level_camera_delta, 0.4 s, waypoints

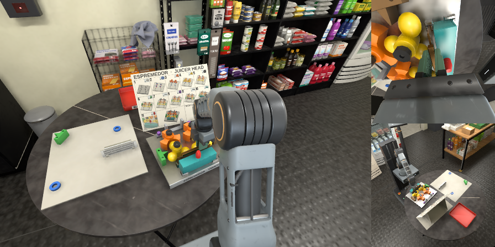R 68 566 510, 1 100 -1, 47 -1 -88, 11. Base. Head -20 41. Camera 675, 0 66 75, 100 0 0

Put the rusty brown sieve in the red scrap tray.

R500490500500500500489 B500500500 E500500
